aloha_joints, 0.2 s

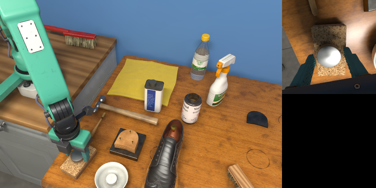R joints 39 32 124 24 -128, 288 -229 844, 0 0 -100, 100 0 0, 56. Camera 604 -533 1498, -23 67 -70, 95 32 0
[0.672, 0.556, 2.168, 0.420, -2.239, 0.51]

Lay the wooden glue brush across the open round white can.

[0.672, 0.551, 2.169, 0.425, -2.239, 0.51]
